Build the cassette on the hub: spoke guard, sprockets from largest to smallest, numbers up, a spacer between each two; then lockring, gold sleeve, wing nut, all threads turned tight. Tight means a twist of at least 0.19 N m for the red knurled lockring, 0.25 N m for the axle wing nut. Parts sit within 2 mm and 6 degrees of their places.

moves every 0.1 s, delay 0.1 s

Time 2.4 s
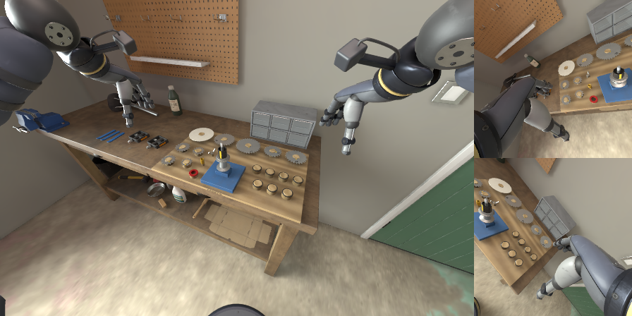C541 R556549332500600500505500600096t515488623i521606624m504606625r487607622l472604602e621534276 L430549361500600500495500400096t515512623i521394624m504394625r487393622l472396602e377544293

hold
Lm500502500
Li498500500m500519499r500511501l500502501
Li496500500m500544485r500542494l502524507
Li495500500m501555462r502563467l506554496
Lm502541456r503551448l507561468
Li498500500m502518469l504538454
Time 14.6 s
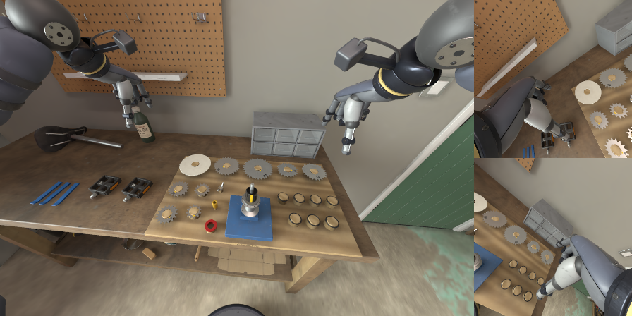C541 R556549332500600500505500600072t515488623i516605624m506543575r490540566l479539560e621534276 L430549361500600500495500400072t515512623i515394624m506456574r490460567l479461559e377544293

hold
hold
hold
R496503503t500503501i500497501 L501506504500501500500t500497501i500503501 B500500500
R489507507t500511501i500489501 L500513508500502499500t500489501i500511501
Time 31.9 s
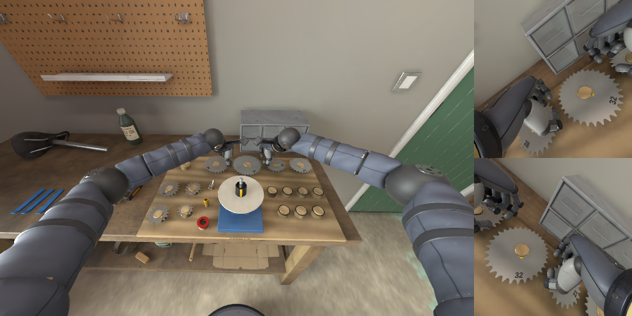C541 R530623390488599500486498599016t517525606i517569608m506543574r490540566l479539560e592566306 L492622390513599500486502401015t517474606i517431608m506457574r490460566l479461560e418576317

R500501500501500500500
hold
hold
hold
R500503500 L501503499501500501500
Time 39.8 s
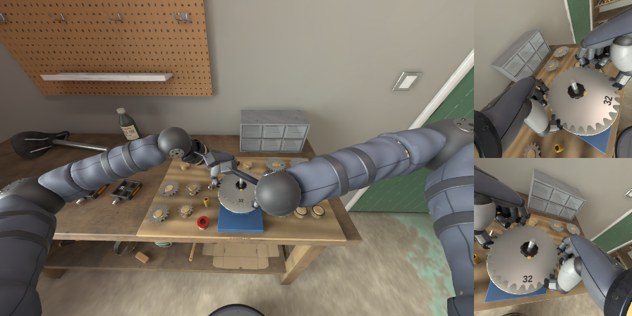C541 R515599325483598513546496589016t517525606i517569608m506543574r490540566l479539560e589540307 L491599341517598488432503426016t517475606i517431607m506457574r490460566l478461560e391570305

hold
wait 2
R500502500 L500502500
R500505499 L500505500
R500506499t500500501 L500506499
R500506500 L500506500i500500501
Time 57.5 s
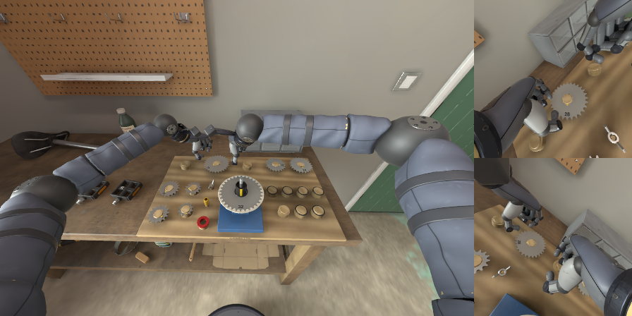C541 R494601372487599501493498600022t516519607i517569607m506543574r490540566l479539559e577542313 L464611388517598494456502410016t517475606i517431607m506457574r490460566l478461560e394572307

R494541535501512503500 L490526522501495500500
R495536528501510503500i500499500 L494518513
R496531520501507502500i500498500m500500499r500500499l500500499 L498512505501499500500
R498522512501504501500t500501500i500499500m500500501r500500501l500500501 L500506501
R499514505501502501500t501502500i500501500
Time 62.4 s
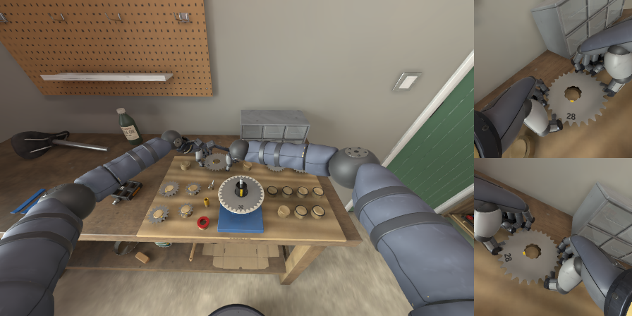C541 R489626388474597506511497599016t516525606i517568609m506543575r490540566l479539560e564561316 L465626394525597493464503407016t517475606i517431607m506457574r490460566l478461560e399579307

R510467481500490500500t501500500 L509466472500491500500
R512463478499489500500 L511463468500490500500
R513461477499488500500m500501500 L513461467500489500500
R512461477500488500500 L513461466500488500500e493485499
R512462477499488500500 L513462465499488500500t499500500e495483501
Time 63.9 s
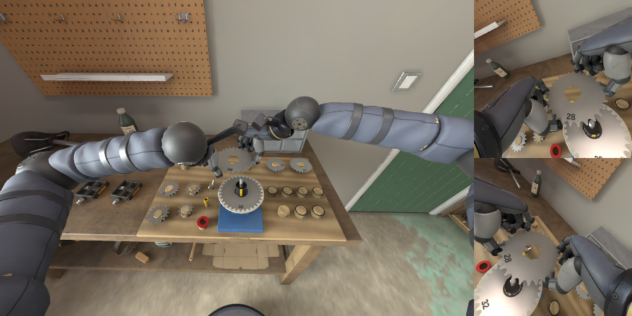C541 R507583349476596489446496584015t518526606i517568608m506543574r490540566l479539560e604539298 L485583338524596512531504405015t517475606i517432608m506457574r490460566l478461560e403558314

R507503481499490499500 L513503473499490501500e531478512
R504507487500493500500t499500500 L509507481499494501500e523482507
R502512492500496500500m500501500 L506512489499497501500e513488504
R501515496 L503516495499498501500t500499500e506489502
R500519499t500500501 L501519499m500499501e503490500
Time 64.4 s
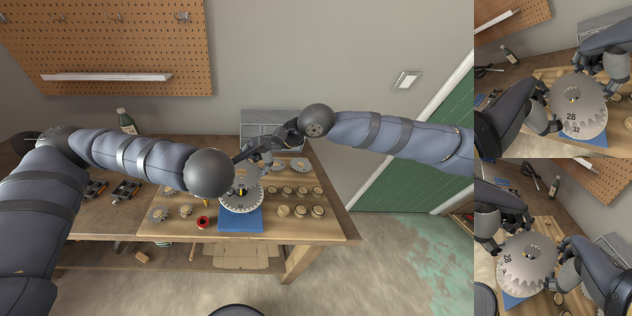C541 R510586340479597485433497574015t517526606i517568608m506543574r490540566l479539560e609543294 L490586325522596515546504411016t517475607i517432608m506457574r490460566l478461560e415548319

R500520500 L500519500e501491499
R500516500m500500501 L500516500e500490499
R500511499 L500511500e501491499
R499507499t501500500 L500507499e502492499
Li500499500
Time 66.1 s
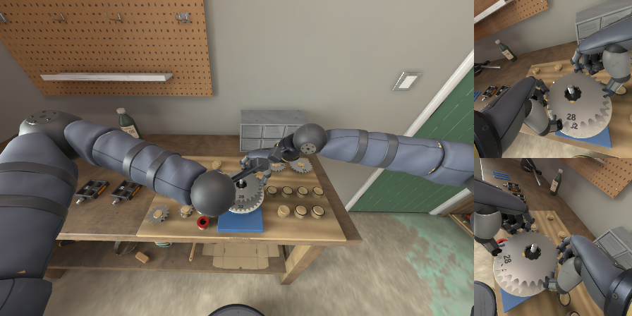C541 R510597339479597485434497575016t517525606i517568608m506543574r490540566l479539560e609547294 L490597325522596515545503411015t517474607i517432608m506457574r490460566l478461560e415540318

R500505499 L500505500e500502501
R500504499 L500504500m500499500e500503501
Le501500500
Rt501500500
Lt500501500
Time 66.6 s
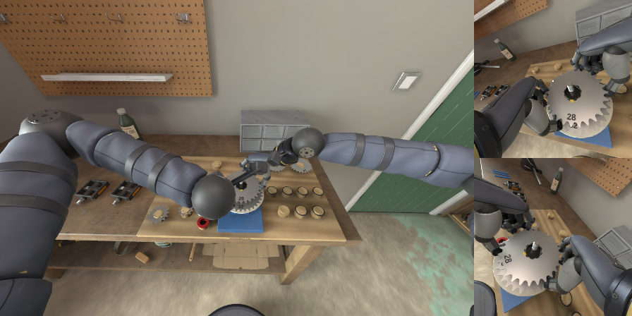C541 R510599339479597485434497575016t516525606i517568608m506543574r490540566l479539560e609548295 L490599326522596515545503411015t517474607i517432608m506456574r490460566l478461560e416540318

hold
hold
R500500501 L500500501
R500500502 L500500502
L500500502m500501500
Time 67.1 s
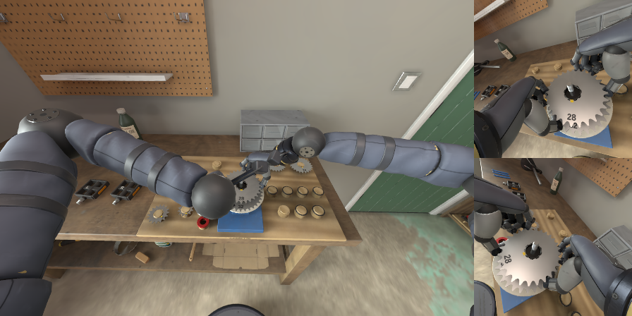C541 R510599340479597485434497575016t517525606i517568608m506543575r490540566l479539560e609548295 L490599326522596515545503411016t517475607i517432608m506456574r490460566l478461560e416539318

R499499502 L500500502500499500500
Lt500499500
R500500502t499500500
hold
R500500500 L501499499t500499499
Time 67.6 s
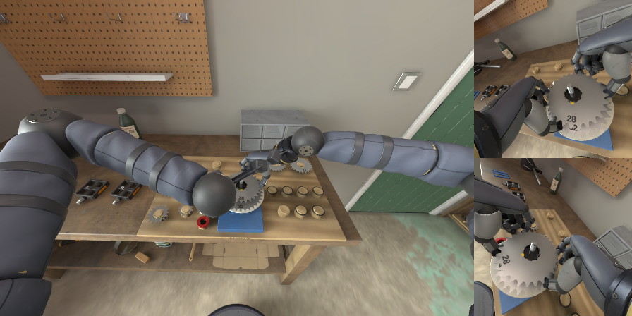C541 R510599341479597485434497575016t517525606i517568608m506543574r490540566l479539560e609549295 L490599327522596515546503411016t517475607i517432608m506457574r490460566l478461560e416539319

R500500499 Lm500499501
R500500498 L500500499
Rt501500500 Lt501499500
hold
Li500500499
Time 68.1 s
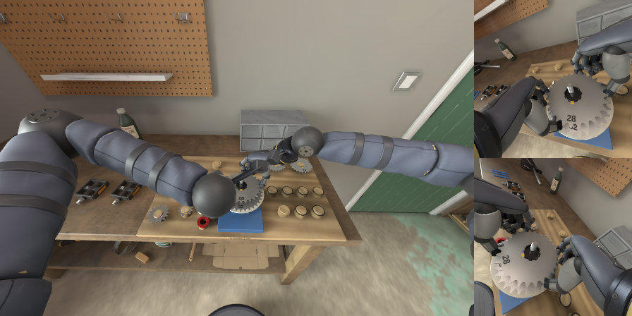C541 R510599340479597485434497575016t517525606i517568608m506543574r490540566l479539560e609549295 L490599326522596515546503411015t517474606i517431608m506456575r490460566l478461560e416539318

hold
Rt501501500
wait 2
R500502500 L500502500t501500500m499501500
R500504500 L500504500
R500505500 L500505500i500500501
R500505500 L500505500
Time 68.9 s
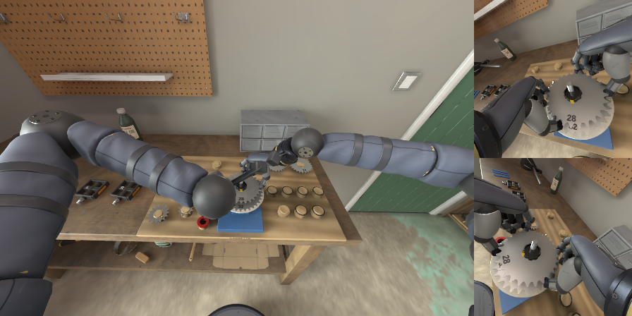C541 R510600340479597485434497575015t517526606i517568608m506543574r490540566l479539560e609549295 L490600326522596515546503411015t517474606i517431607m505457575r490460566l478461560e416540319

R501503501t501500500 L499503499
R503501502 L497501498
R504499503 L496500497t499500500
R504499504 L495499497t499500500m501499500
R505500504 L494499497
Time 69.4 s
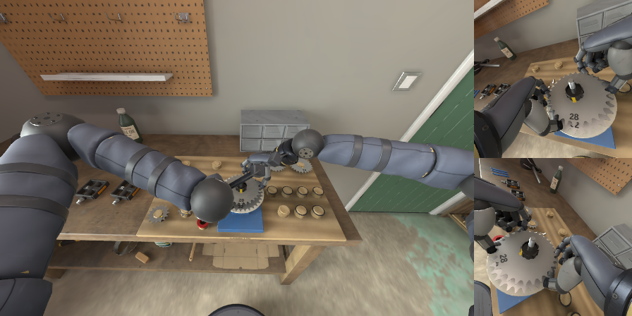C541 R511601341479597485434497575015t518526606i517568608m506543574r490540566l479539560e609550295 L489601325522596515546503411015t517475606i517431608m505457575r490460566l478461560e415541319

R505500503 L494499497
R504496503 L495497497
R503492504t499500500 L495492497
R505482505 L494481497
R507472506 L492471496e488481492
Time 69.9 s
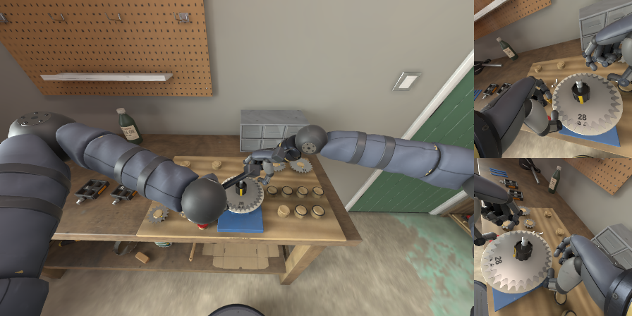C541 R513599343479597485434497575015t517526606i517568608m506543574r490540566l479539560e610550294 L486599324522596515546503411016t517475606i517431608m506456575r490460566l478461560e412540317

R507465506 L491466495e487472488
R507465506 L491466494e487465484
R506471506 L493471495e488472486
R504480504 L495479497e491484490
R502490503 L497490499
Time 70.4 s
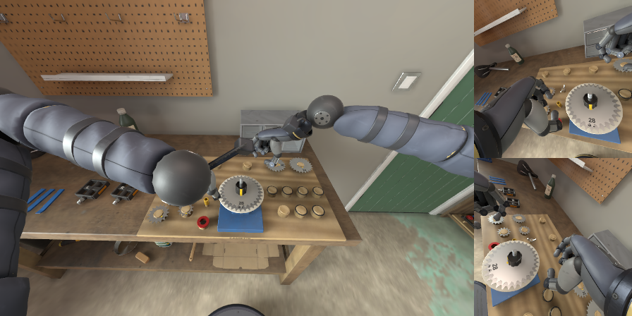C541 R517582347479597485434497575015t517526606i517568608m506543574r490540566l479539560e611544293 L481582322522596515546504411016t517475606i517431608m506456575r490460566l478461560e406527311

hold
R500499500
hold
hold
hold
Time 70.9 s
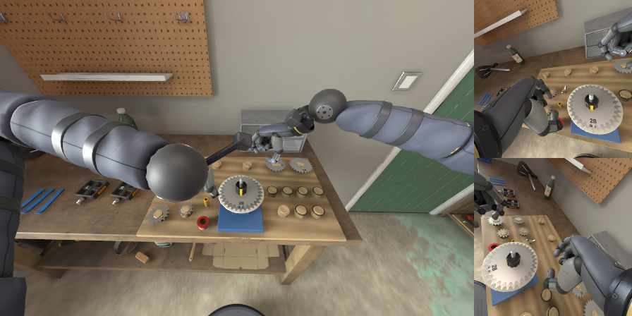C541 R518580347479597485434497575015t517526606i517568608m506543574r490540566l479539560e611542293 L481581321522597515546503411016t517475606i517431608m506456575r490460566l478461560e405525310

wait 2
Rt501498504i500504506m500500504
Rt501489513i499516514m499504520
Rt502475517i502529516m499525542
Rt498471513i504532509m500548544
Rt497475504i505520502m501557528
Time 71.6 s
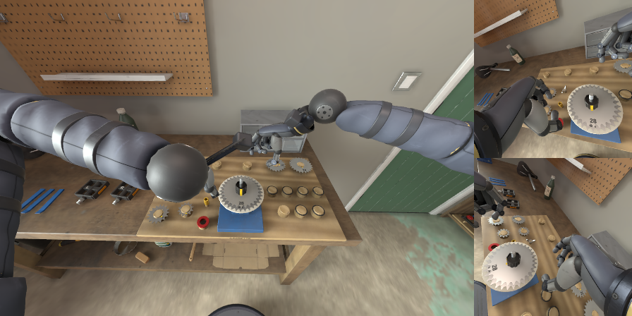C541 R518580347479597485434497575050t519508622i517592624m505555608r490540566l479539560e611542293 L481581321522597515546503411016t517475606i517431608m506456575r490460566l478461560e405525310

R500500500t498486499i505505500
Rt499494499i504501500m501517501
Rt499497500i502501500m500506500
Rm500503500
R502504500t500512501i500489501m500491500 L498499502500503500500
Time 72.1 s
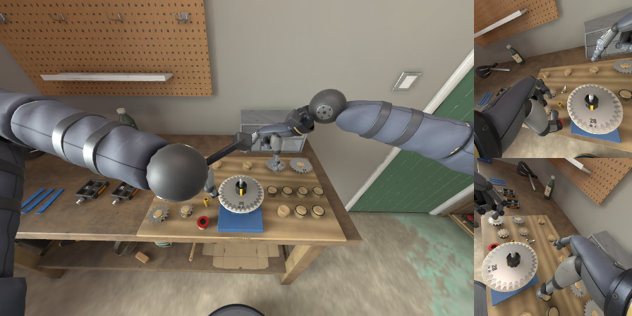C541 R518580347479597485434497575096t515489623i524606624m506605626r490540566l479539560e611542293 L481581321522597515546503411016t517475606i517431608m506456575r490460566l478461560e405525310

R505510501501501498500t500511501i500488501m500489500 L496499507499507501500
R509521502503503496500t500514500i500487500m500489499e504500496 L491499513498514503500
R514533503505505494500t500511500i500489500m500489500 L486498521498523505500
R519543503506506492500t500512500i500488500m500488500 L482497527498530506500
R521550504507507491500t500507500i500495500m500489500 L479497532498535507500
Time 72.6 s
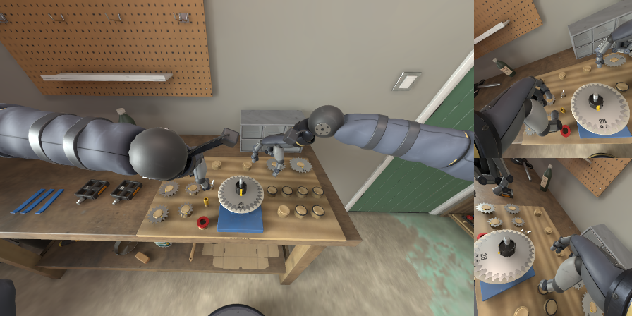C541 R523592348485598491438498578068t515506624i523588625m506590625r490540566l479539560e612544291 L476580328519598506520503402016t517475606i517431608m506456575r490460566l478461560e394529304

R521550504506507492500t500505500i500496500m500495500 L478497534499537507500e466516471
R518543503505506493500i500499500m500499500r500500499l500500499 L478496534501537507500
R513534502504504494500t500499500i500499500m500499500 L479496532502536507500
R508523501503502496500t500502500i500499500m500498500 L481497529503534507500
R503514501t499500500m500499500 L484497525503529505500
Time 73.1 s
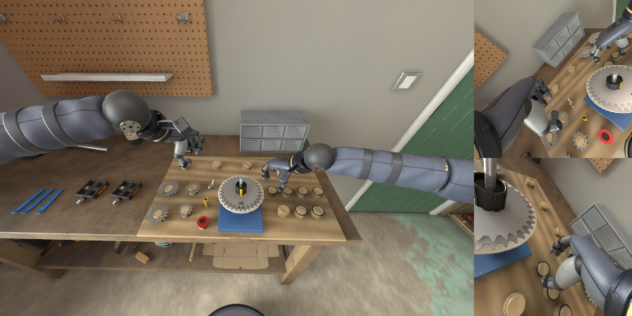C541 R533615350498600501446498584056t515512624i523582625m506582625r490540566l478539559e615552289 L465578346506600497454500411016t517475606i517431608m506456575r490460566l478461560e378537292

R501507500t500501500r500500501 L488498517502520504500
R501502500500501500500 L493499510502512502500
L497500504501506501500
R500499499500500500500
hold
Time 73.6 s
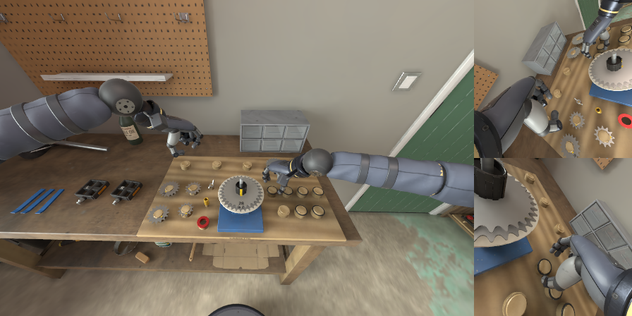C541 R533617350499600502446498584054t515513624i523582625m506581625r490540566l478539559e615554289 L460578353500600500431500427016t517475606i517431608m506456575r490460566l478461560e377540292

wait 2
R500503501
R500508501
R500512500
R500514500
R500512501
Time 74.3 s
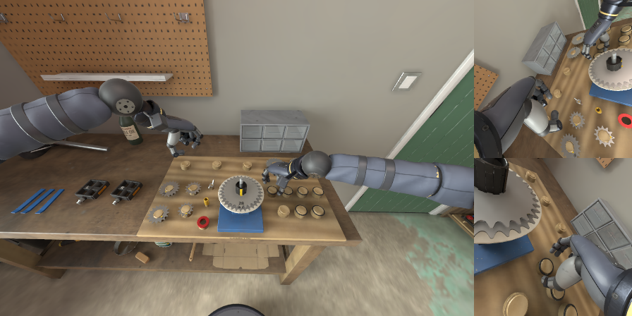C541 R533620351499600501446498584054t515513624i523582625m506581625r490540566l478539559e615555289 L460578353500600500432500427016t517475606i517431608m506456575r490460566l478461560e377540292

R500508500
R500505500
hold
hold
Rt500504500i500496500m500496500
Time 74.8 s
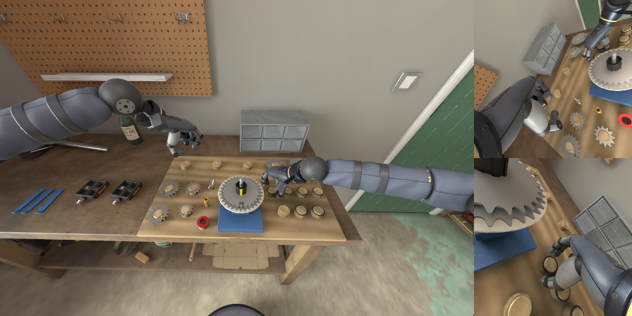C541 R533625351499600501446498584054t515513624i523582625m506581625r490540566l478539559e614557290 L460578353500600500432500427016t517475606i517431608m506456575r490460566l478461560e377540292

Rt500505500i500495500m500495500
Ri500495500m500495500
Rt500504500i500495500m500495500
Rt500504500i500495500m500495500
Rt500504500i500495500m500495500
Rt500504500i500495500m500495500
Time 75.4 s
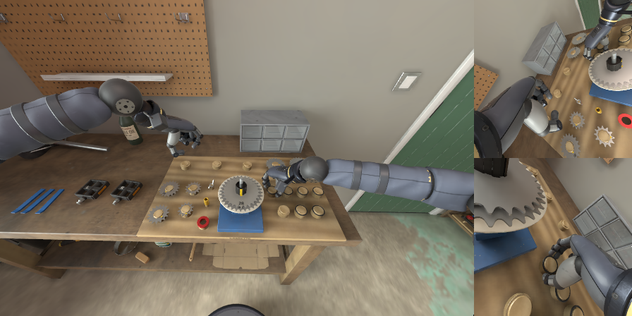C541 R533625351499600501446498584040t515519624i523574625m506574625r490540566l478539559e614557290 L460578353500600500432500427016t517475606i517431608m506456575r490460566l478461560e377540292

Rt500499500i500495500m500495500
Rt500503499i500499499m500499499r500500499
Rr500501498l501500499
Rr500500497l501500498
Ri500499500r500500498
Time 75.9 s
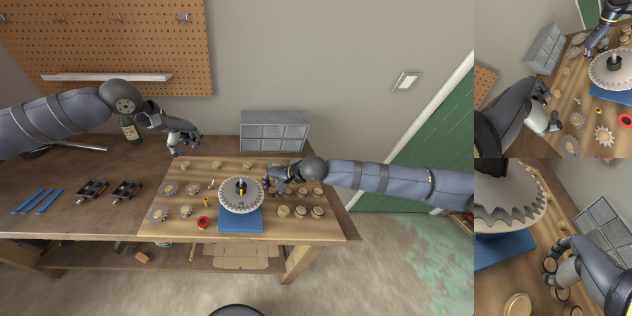C541 R533624351499600501446498584038t515519624i524572625m506571625r490540565l479539559e614557290 L460578353500600500432500427016t517475606i517431608m506456575r490460566l478461560e377540292

hold
Rr500501499
hold
hold
R500499499
R500498499
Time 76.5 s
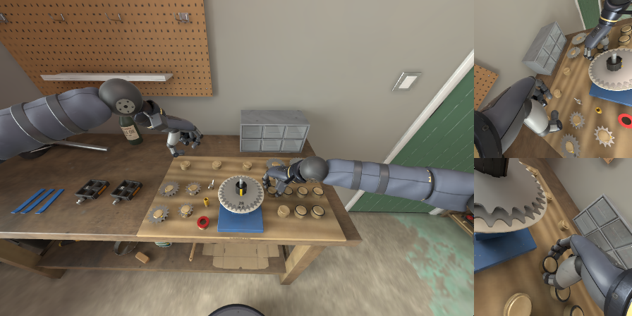C541 R533624351499600501446498584037t515519624i524572625m506572625r490541563l479539557e614557290 L460578353500600500432500427016t517475606i517431608m506456575r490460566l478461560e377540292

R500496500
R500492500
R500489500
R500492500
hold
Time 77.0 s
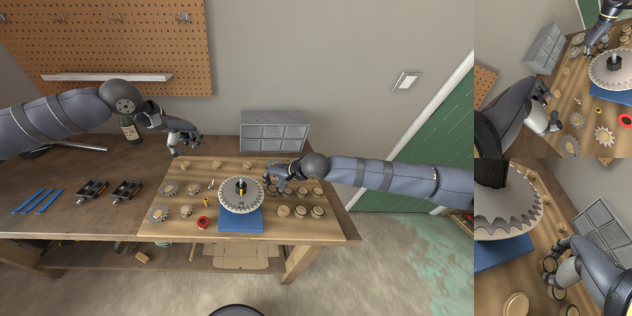C541 R533621351499600502446498584038t515519624i524572625m506572625r490541563l479539557e615556289 L460578353500600500432500427016t517475606i517431608m506456575r490460566l478461560e377540292

hold
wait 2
R498495499
R495489497
R490479493e497488503 Le500500500
R485471490e496483504
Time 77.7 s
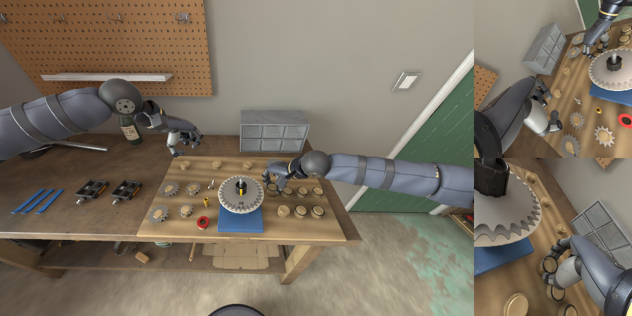C541 R532618350499600502446498584038t515519624i524572625m506572625r490541563l479539557e614554289 L460578353500600500432500427016t517475606i517431608m506456575r490460566l478461560e377540292

R478461486500501500500 Le500497499
R473455483 L500499500
R471452482
R471453481
R471456481
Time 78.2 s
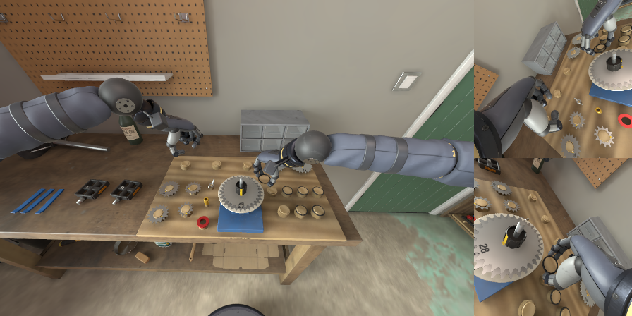C541 R520597343499600502447498585038t515519624i524572625m506572625r490541563l479539557e610543294 L460578353500600500432500427016t517475606i517431608m506456575r490460566l478461560e377539292

R471462481
R472474482
R475487484500501500500
R481503488
R487514491500500500500
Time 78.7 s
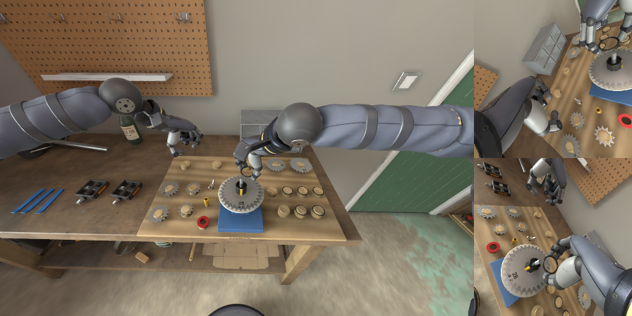C541 R505580333499600502448498585038t515519624i524572625m506572625r490541563l479539557e599532300 L460578353500600500432500427016t517475606i517431608m506456575r490460566l478461560e377539292

R493519495
R497517498
R500513500e499502501
R500508500e499502501
R500504500e499503501
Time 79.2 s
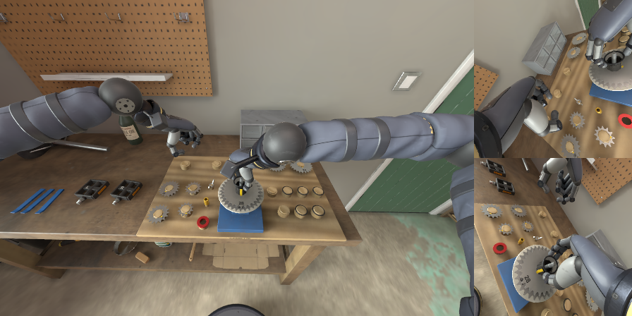C541 R501588331499600502448498585038t515519624i524572625m506572625r490541563l479539557e595534303 L460578353500600500432500427016t517475606i517431608m506456575r490460566l478461560e377539292

Re500501500
hold
Rt501503500l500501499
hold
hold
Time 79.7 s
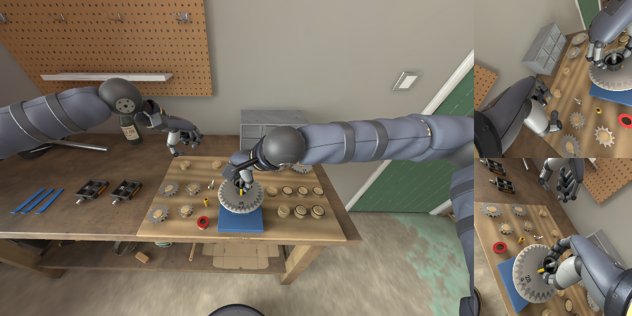C541 R501589331499600502448498585038t515519624i524572625m506572625r490541563l479539557e595535303 L460578353500600500432500427016t517475606i517431608m506456575r490460566l478461560e377539292

R501501499
R502503498
hold
R501503500
R500504500
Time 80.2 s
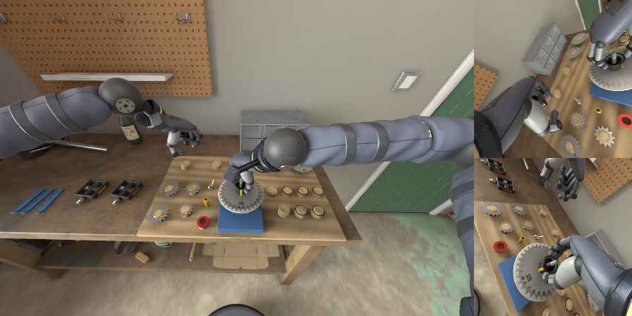C541 R501590330499600502448498585038t516519624i524572625m506572625r490541563l479540556e596535303 L460578353500600500432500427016t517475606i517431608m506456575r490460566l478461560e377539292

R500504500
hold
hold
hold
hold
